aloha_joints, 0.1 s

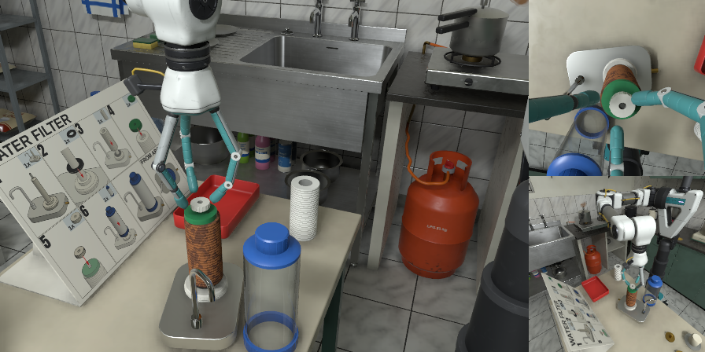R joints 92 10 -96 78 -88 84 1, 511 102 223, 1 0 -100, -39 -92 0, 39, tips 0 -27 199, 21 12 199, -22 13 199. Torso joints 512. Camera 229 685 618, 25 -83 -49, -96 -29 0
[1.601, 0.174, -1.684, 1.366, -1.528, 1.467, 0.016, 0.22, 0.000, -0.027, 0.199, 0.021, 0.012, 0.199, -0.022, 0.013, 0.199, 0.512]

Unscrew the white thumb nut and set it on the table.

[1.600, 0.178, -1.687, 1.371, -1.529, 1.464, 0.244, 0.25, 0.000, -0.028, 0.199, 0.025, 0.014, 0.199, -0.025, 0.014, 0.199, 0.512]
